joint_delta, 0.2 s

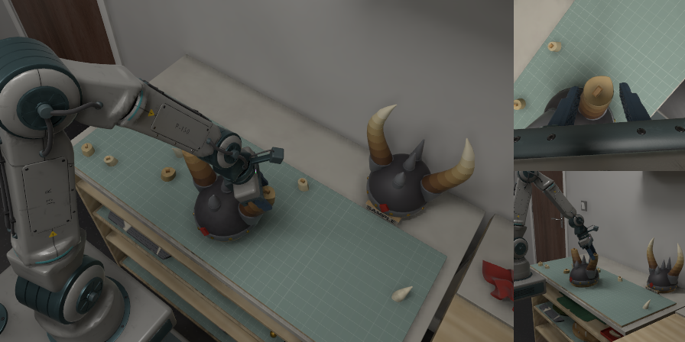R joints -13 11 -29 133 -15 13 47, 472 -138 217, 35 -25 -90, -72 -69 -9, 52. Torso joints 559. Base. Camera 9 -441 1042, 49 34 -80, 59 -80 2

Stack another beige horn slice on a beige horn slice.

R497497498501498502503500 B500500500
